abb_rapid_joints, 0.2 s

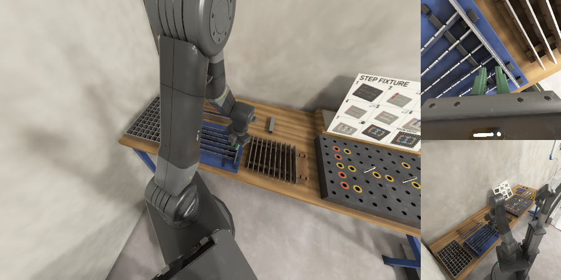R joints 64 31 112 0 37 18, 161 -351 61, 0 0 -100, -99 -13 0, 15. Torso joints 480. Base. Head -32 54. Camera -108 -40 659, 50 -30 -81, -52 -85 0
MoveAbsJ [63.7,31.1,111.6,0.3,37.0,18.4], vmax, fine, tool0;
g_MoveTo 15.4;
Set_torso [480.0];
Set_base [0.0,0.0,0.0];
Set_head [-31.6,54.3];

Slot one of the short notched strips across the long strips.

MoveAbsJ [66.5,32.5,108.9,-0.2,38.5,7.4], vmax, fine, tool0;
Set_base [0.1,0.1,0.0];
